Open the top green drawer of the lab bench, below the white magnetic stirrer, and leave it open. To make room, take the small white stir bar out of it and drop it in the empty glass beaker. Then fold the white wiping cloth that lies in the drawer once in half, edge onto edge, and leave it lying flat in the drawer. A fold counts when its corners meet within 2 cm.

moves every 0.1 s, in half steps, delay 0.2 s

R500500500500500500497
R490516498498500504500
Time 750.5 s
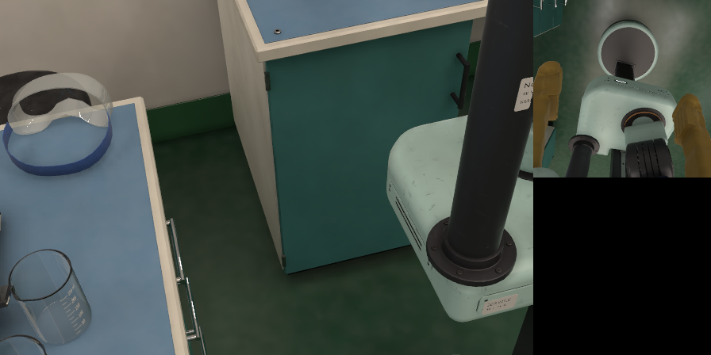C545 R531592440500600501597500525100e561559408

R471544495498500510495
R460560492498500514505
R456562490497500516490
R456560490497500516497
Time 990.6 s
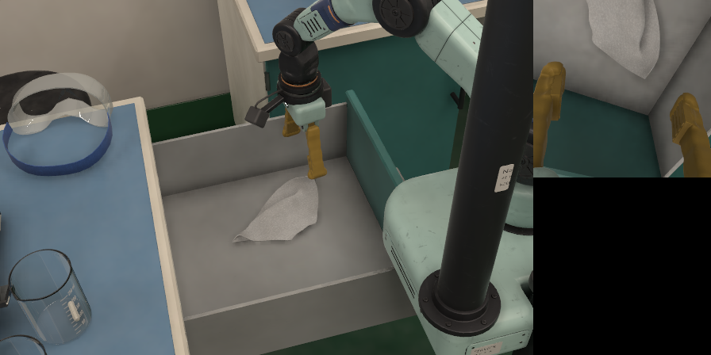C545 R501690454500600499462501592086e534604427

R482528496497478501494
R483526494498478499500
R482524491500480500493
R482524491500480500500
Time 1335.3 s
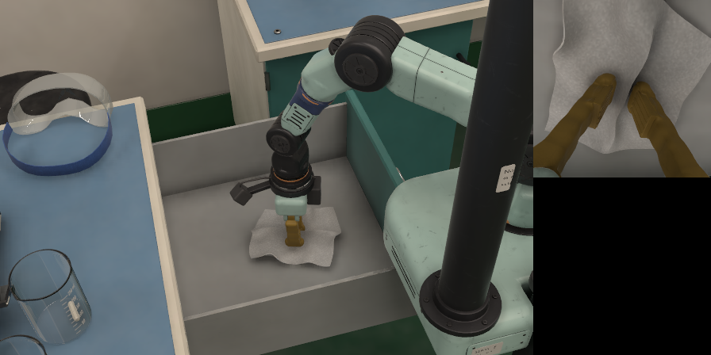C545 R496719436499600500508500600014e523619422

R500502500
hold
hold
R500504500
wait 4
R500502500
hold
hold
R500504500
hold
R500504500498500499495
hold
R500502500501500498495
hold
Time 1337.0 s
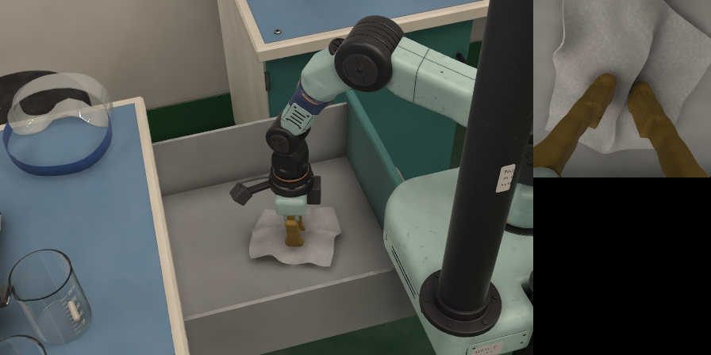C545 R496719436499600499508501600014e523619422

R500502500
hold
hold
R500504500
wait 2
R500502500
hold
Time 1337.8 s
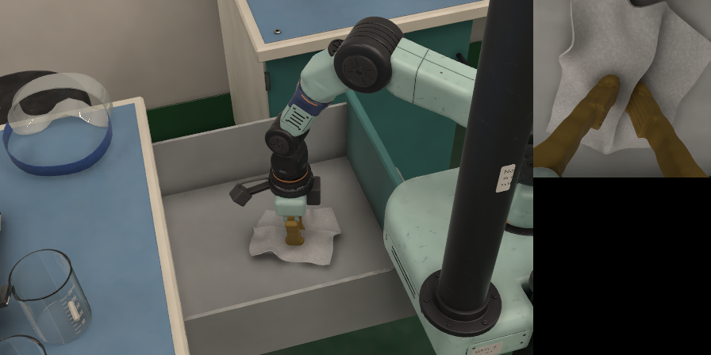C545 R496719436499600500508500600008e522619422

hold
R500504500
hold
hold
R500502500
hold
hold
R500504500
hold
hold
R500502500
hold
hold
R500504500
hold
hold
R500502500
hold
hold
R500504500
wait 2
R500502500
hold
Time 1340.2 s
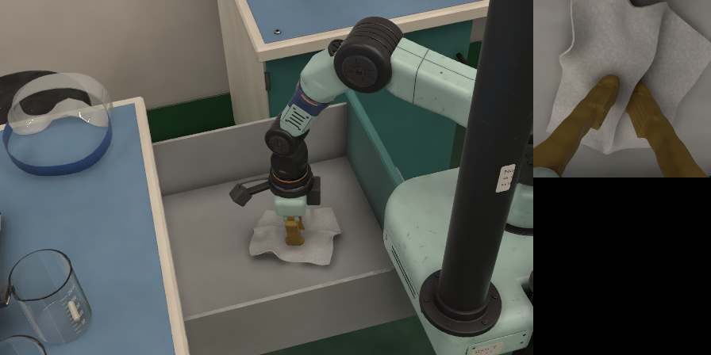C545 R496719436499600500508500600008e522619422

hold
R500504500
hold
hold
R500502500
hold
hold
R500504500
hold
hold
R500502500
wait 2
R502504501
R500504500500500500497
R500502500
hold
R500504500
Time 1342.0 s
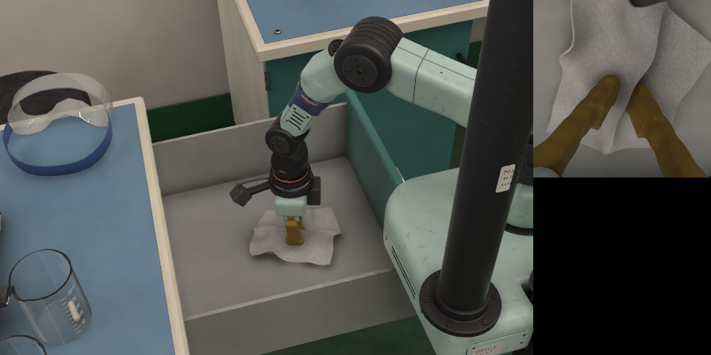C545 R496719436499600500508500600008e522619422

hold
hold
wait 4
R501500503499502502500
R500498504
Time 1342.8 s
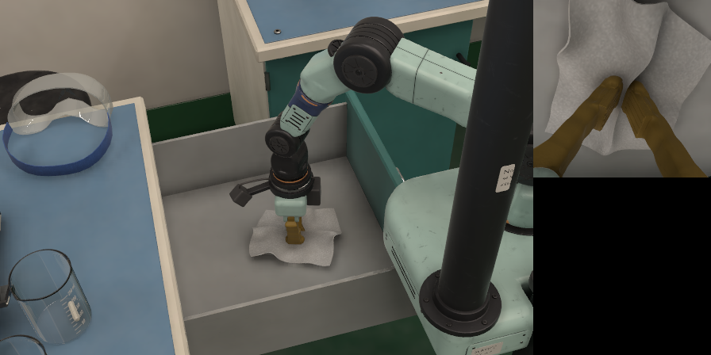C545 R496719436499600500508500600002e522619422

R499494502
R500492500
R500492500
R502492501
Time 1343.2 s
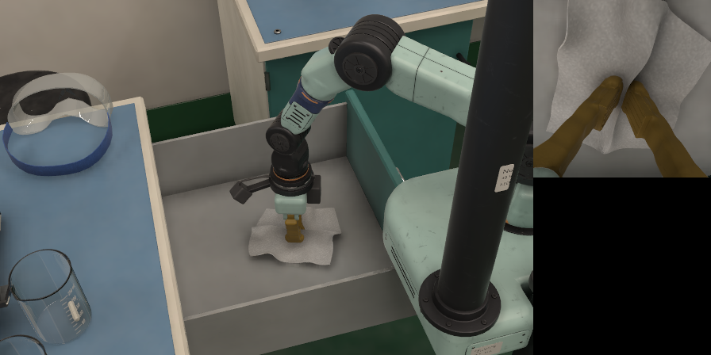C545 R496718436499600500509501600002e523618422

R500490500
R500488500
R500486500
R500486500
